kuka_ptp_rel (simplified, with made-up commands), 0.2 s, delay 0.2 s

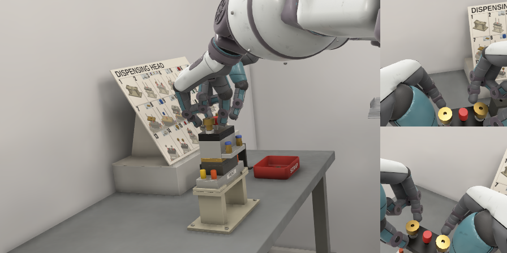R joints 136 15 -86 87 78 -60 66, 799 246 232, -13 36 -92, 94 33 0, 19, tips 21 30 153, 23 86 155, 9 54 87. L joints -11 114 55 111 82 -53 76, 781 320 233, 13 -40 -91, -94 -34 1, 19, tips 21 -31 153, 23 -86 155, 9 -55 86. Torso joints 279. Camera 200 1113 404, 61 -77 -18, -79 -60 -11

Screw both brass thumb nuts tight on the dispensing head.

R: PTP_REL {A1 -2.73, A2 -2.74, A3 4.42, A4 -7.32, A5 9.15, A6 -4.71, A7 -20.61}
R: GRIP(6.2)
R: SET_thumb({thumb_x 0.1, thumb_y 3.2, thumb_z 0.0})
R: SET_index({index_x 0.1, index_y -1.4, index_z 0.0})
L: PTP_REL {A1 -0.40, A2 3.56, A3 0.26, A4 1.59, A5 -3.73, A6 -9.29, A7 16.39}
L: GRIP(8.2)
L: SET_thumb({thumb_x 0.1, thumb_y -1.7, thumb_z 0.0})
L: SET_index({index_x 0.5, index_y 3.3, index_z 0.0})
